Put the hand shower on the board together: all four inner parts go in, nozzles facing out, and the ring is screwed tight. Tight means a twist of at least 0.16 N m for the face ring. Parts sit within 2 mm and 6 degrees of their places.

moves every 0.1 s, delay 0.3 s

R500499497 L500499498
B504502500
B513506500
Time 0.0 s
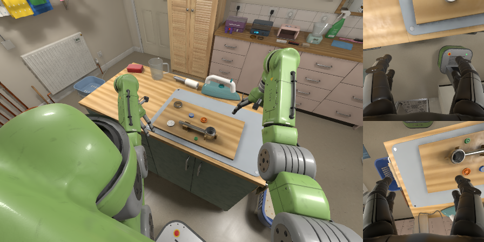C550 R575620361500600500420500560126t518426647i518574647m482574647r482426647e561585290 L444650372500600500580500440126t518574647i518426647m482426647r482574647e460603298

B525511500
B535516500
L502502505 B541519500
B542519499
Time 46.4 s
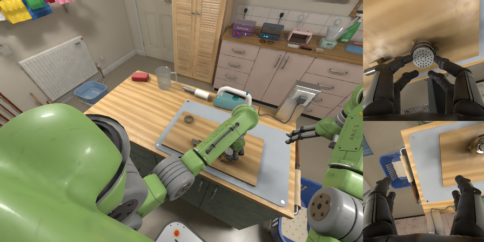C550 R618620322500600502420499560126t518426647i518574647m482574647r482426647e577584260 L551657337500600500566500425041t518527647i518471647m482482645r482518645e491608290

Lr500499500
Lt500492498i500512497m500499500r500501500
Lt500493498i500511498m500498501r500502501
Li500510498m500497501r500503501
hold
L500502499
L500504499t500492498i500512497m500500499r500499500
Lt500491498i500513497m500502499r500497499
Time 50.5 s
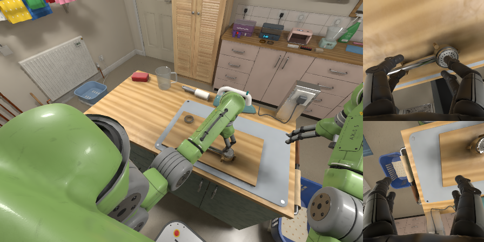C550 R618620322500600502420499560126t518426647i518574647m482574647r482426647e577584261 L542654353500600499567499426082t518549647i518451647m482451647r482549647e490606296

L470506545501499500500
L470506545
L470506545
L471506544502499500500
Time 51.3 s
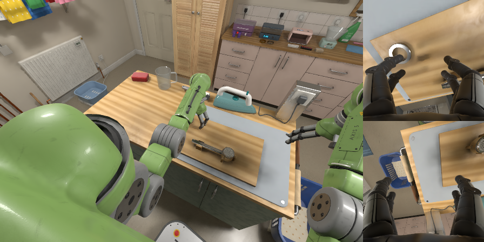C550 R618620322500600502420499560126t518426647i518574647m482574647r482426647e577584260 L518660389500600498568499427083t518550647i518451647m482451647r482549647e487604319

L496510506
L499506501
L500502499
hold
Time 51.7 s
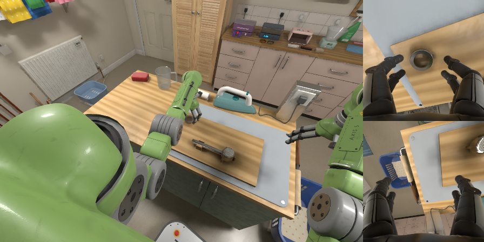C550 R618620322500600502420499560126t518426647i518574647m482574647r482426647e577584260 L510665402500600499569499428083t518550647i518451647m482451647r482549647e485602329

hold
hold
hold
hold
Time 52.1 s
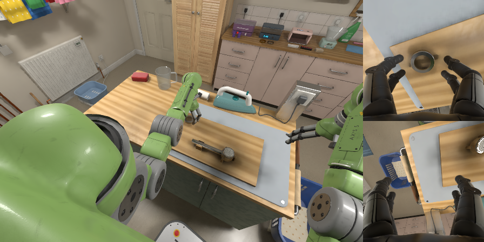C550 R618620322500600502420499560126t518426647i518574647m482574647r482426647e577584260 L510666402500600500569500428083t518550647i518451647m482451647r482549647e485603329

L501499498
hold
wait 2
L499504499t500493500i500505500m500505500r500495500
L499509500t500488500i500511500m500511500r500489500
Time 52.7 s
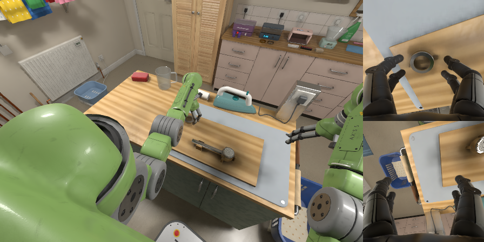C550 R618620322500600502420499560126t518426647i518574647m482574647r482426647e577584260 L510667402500600500569500428083t518550647i518451647m482451647r482549647e485603329

L499510500t500488500i500512500m500512500r500489500
L499508500t500492500i500512500m500512500r500488500
L499505499t500491500i500512500m500512500r500488500
Lt500498499i500504499m500504499r500496499
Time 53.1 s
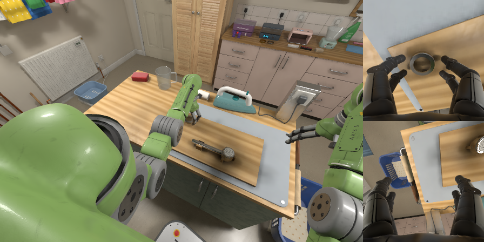C550 R618620322500600502420499560126t518426647i518574647m482574647r482426647e577584260 L510669402500600500569500428068t518541647i518457647m482457647r482543647e485603329

Lt500493498i500509498m500509498r500491498
L500500498t500491498i500512497m500512497r500488497
Li500511498
L500498498r500489498
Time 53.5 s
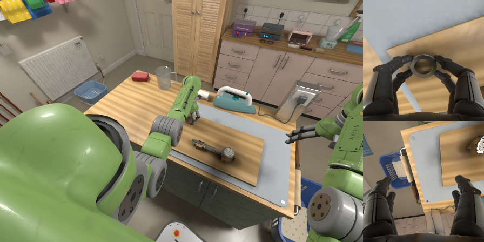C550 R618620322500600502420499560126t518426647i518574647m482574647r482426647e577584260 L510671403500600500569500428049t518533646i518468646m482468646r482533646e485604329

L501490496
L504482493i500510498
Re501499502 L512477481e504507489
L521479468500499500500
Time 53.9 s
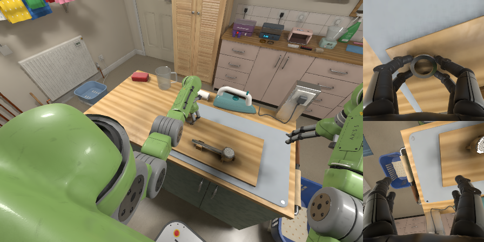C550 R618620322500600501420499560126t518426647i518574647m482574647r482426647e577584260 L510671402500600500569500428044t519530646i518470646m482470646r482531646e485604329

L528484459
L531488456499499500500
L532492454
L532492455
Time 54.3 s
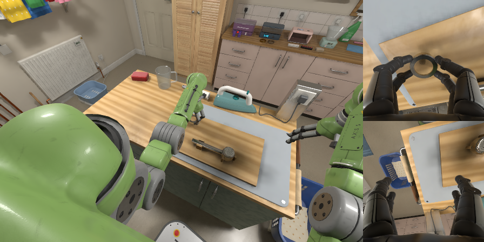C550 R618619322500600501420499560126t518426647i518574647m482574647r482426647e577583260 L516661393500600501570501429044t519530646i518470646m482470646r482531646e486605323

L532493455e508501477
L531493455499499500500e508501478
L532492454e508500479
L532492454
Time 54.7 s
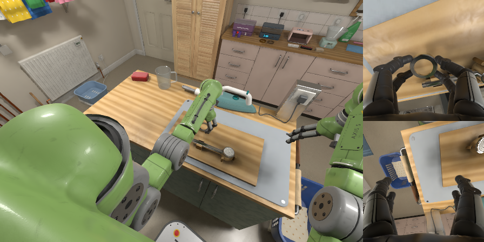C550 R618619322500600501420499560126t518426647i518574647m482574647r482426647e577583260 L529658375500600501570501429044t519530646i518470646m482470646r482531646e489606311

L531493455
L530493457499499500500
L526494463
L521497469
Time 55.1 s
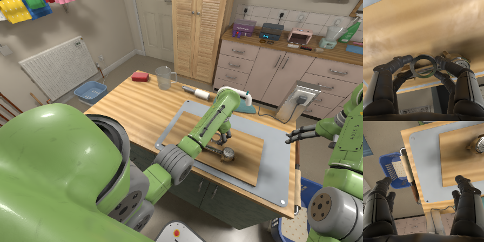C550 R618620322500600501420499560126t518426647i518574647m482574647r482426647e577584260 L541656359500600501571501430044t519530646i518470646m482470646r482531646e491608301

L514500479
L508503487
L503502494
hold
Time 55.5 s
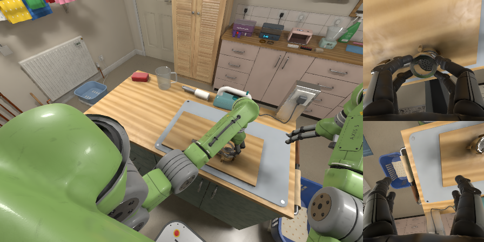C550 R618620322500600502420499560126t518426647i518574647m482574647r482426647e577584260 L552654343500600501572501430044t519530646i518470646m482470646r482531646e494606294

hold
hold
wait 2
L500500499500499500500
hold
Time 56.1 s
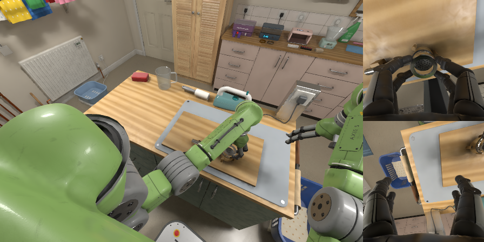C550 R618620322500600502420499560126t518426647i518574647m482574647r482426647e577584260 L555655340500600500572500430044t519530646i518470646m482470646r482531646e495606293

L499499499
hold
L499499499500499500500
L499501500500493500500
L499502500500485500500
L499503500500481500500
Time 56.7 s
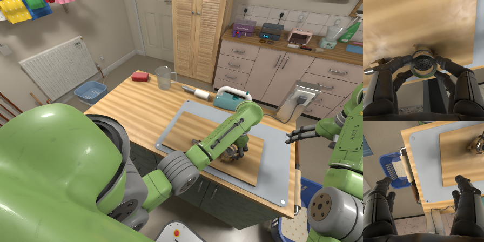C550 R618620322500600502420499560126t518426647i518574647m482574647r482426647e577584260 L555655340500600500572500431044t519530646i518470646m482470646r482531646e495606293

L499503500500482500500
L498504500500489500500e501503501
Re501500502 L499504500e500506501
L499504499
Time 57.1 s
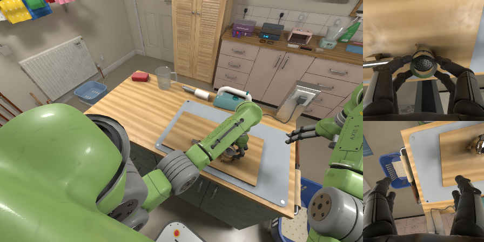C550 R618620322500600502420499560126t518426647i518574647m482574647r482426647e577584260 L555656340500600500583500445044t519530646i518470646m482470646r482531646e495605293

L499502499
L499501499
hold
hold
